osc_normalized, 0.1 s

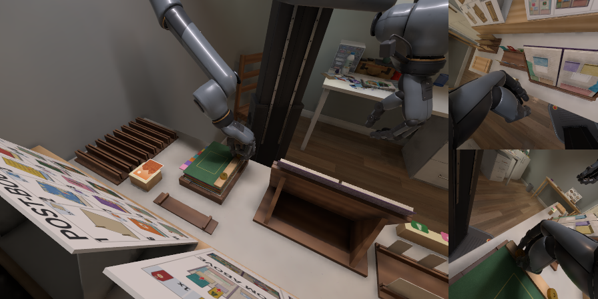R 178 -206 78, 0 1 -100, 24 97 1, 13, tips 16 32 123, 25 63 125, 6 59 125, -13 40 63. L 306 86 271, -44 -8 -90, -83 -34 44, 10, tips 17 -33 124, 25 -60 124, 6 -61 125, -14 -61 121. Base. Camera 676 -337 513, -76 12 -64, 9 99 8

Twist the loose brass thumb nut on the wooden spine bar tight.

[-0.002, 0.003, 0.000, 0.000, 0.007, -0.063, 1.00, 0.000, 0.000, 0.000, 0.000, 0.000, 0.000, 0.000, 0.000, 0.000, 0.000, 0.000, 0.000, 0.000, 0.000, 0.000, 0.000, 0.000, 0.000, 0.78, 0.000, 0.000, 0.000, 0.000, 0.000, 0.000, 0.000, 0.000, 0.000, 0.000, 0.000, 0.000, 0.000, 0.000, 0.000]
